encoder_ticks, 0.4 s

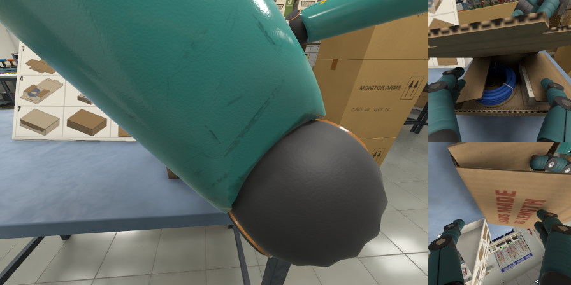R joints 76 70 -75 74 -37 68 35, 523 -233 967, -2 73 -68, -86 33 38, 125, tips 0 -72 146, 12 71 147, -12 70 146. L joints 114 -1 -116 100 -155 85 38, 448 -166 926, 91 -26 -34, -33 -93 -18, 126, tips 0 80 140, 12 -68 147, -12 -69 146. Torso joints 482. Base. Head -25 27. Camera 191 -39 1067, 81 -38 -46, -42 -91 0
2915,2841,1200,2890,1622,2824,2450,125,0,-72,146,12,71,147,-12,70,146,3340,2035,726,3186,284,3014,2481,126,0,80,140,12,-68,147,-12,-69,146,482,0,0,2048,1764,2356

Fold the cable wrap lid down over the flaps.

2915,2842,1200,2892,1621,2823,2448,125,0,-72,146,12,70,148,-12,70,146,3321,2074,728,3214,247,2984,2523,126,0,73,147,12,-74,147,-12,-74,146,482,0,0,2048,1764,2356
